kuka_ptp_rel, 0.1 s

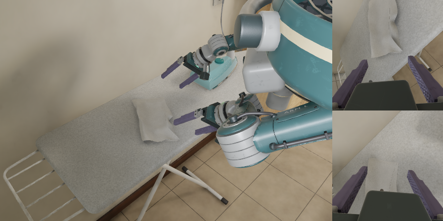R joints -21 46 0 114 16 -52 111, 344 -366 975, 64 -18 -75, -77 -16 -62, 80. L joints 60 -1 -118 100 4 -73 41, 297 -110 974, 62 -38 -68, -77 -16 -62, 80. Torso joints 724. Camera 352 525 1583, 2 -76 -65, -100 -2 0

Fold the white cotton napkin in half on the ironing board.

END
